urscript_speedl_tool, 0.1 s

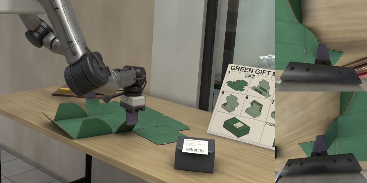R -1 470 1454, 0 100 0, -53 0 85, 0. L -189 470 1760, -1 100 0, -53 -1 85, 0. Base. Camera 532, 1 24 97, 100 -4 0

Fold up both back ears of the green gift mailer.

speedl(in_tool([0.004, 0.134, -0.019, 0.00, 0.00, 0.00]), a=5) # right
rq_move(254) # right
speedl(in_tool([0.002, -0.131, -0.029, 0.00, 0.00, 0.00]), a=5) # left
rq_move(252) # left
set_base([0.000, 0.000, 0.00])
